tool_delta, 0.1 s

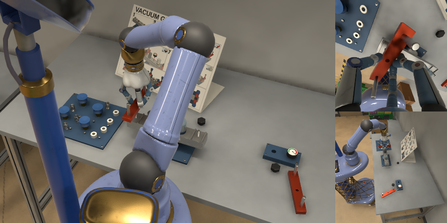R -86 981 1092, 6 100 -2, 92 -7 -38, 19, tips 0 -30 146, 5 10 141, -7 10 141. Base. Camera 1145, 1 68 73, 100 -1 0

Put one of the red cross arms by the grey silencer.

R499494509500500500486t500521491i495483492m506485492
